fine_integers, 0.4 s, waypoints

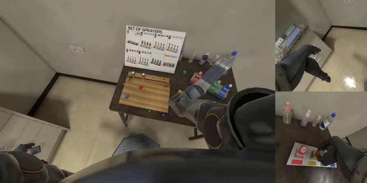R 437 -613 99, 0 0 -100, 40 -91 0, 16, tips 15 32 124, 23 62 125, 6 63 125, -10 43 56, -22 42 51. L 180 430 164, 0 0 -100, -77 -64 0, 96, tips 15 12 123, 21 -106 124, 4 -106 125, -13 -107 122, -28 -104 102. Base. Camera 95 -15 743, 46 -10 -88, -21 -98 0
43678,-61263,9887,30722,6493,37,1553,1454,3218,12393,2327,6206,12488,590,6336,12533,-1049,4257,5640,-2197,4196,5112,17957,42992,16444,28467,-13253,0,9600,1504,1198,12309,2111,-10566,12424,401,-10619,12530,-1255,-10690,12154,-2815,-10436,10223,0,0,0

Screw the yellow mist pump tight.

43698,-61211,9807,31318,2142,41,74,1718,4546,11986,2215,5582,12285,542,5457,12222,-1071,4278,5628,-2126,4117,5154,17954,42973,16452,28464,-13253,8,9600,1501,1197,12309,2112,-10566,12424,401,-10619,12530,-1257,-10691,12154,-2816,-10436,10223,11,-13,0
